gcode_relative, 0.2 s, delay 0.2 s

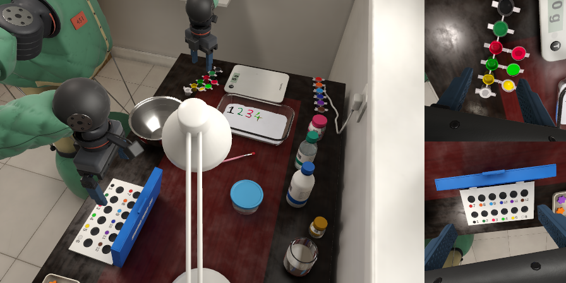R 547 -647 233, 0 0 -100, 0 -100 0, 110. L 595 -51 103, 0 0 -100, 86 -52 0, 60. Camera 839 -979 804, -14 63 -76, 98 21 -1

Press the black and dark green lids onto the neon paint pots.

T1 G91 G1 X-0.4 Y0.3 Z0.4
T2 G91 G1 X12.9 Y23.8 Z-22.1 A0.0 B-0.2 C-0.3 S47.1
